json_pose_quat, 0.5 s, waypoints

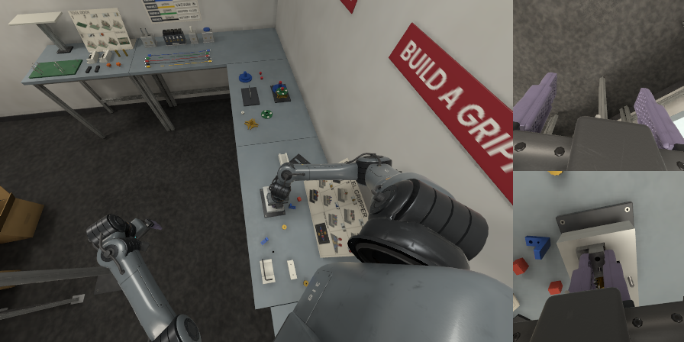R 282 -302 963, 1 1 -100, 67 74 1, 16. L 587 174 1096, 0 0 -100, 0 -100 0, 94. Base. Camera 200 -49 1831, 29 -35 -89, -77 -64 0
{"right": {"position": [0.282, -0.302, 0.963], "rotation": [0.001, 0.359, 0.933, 0.004], "gripper": 0.016}, "left": {"position": [0.587, 0.174, 1.096], "rotation": [0.000, -1.000, 0.000, 0.000], "gripper": 0.094}, "base": [0.000, 0.000, 0.000]}

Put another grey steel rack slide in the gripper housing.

{"right": {"position": [0.283, -0.303, 0.953], "rotation": [-0.001, 0.359, 0.933, 0.001], "gripper": 0.000}, "left": {"position": [0.587, 0.173, 1.096]}}
